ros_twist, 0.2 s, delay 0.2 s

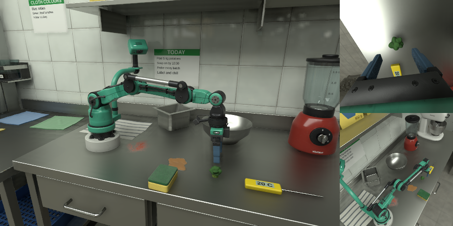R 492 -90 83, 8 -2 -100, 0 100 -2, 64. Camera 525 -696 402, -29 91 -30, 95 30 0

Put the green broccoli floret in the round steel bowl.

twist: {linear: {x: -0.007, y: -0.003, z: -0.130}, angular: {x: 0.03, y: 0.12, z: 0.00}}
gripper: {position: 0.064}
